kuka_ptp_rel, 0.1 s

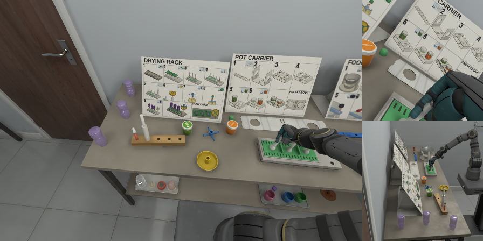R joints 98 32 63 120 12 16 -45, 437 -201 96, 9 18 -98, 99 -14 6, 0, tips 1 48 95, 18 24 94, 5 39 51. Torso joints 532. Base. Head 5 50. Camera 15 165 680, 64 6 -77, 9 -100 0

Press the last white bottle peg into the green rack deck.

PTP_REL {A1 -0.08, A2 0.16, A3 -0.12, A4 0.05, A5 -0.08, A6 -0.16, A7 -0.06}
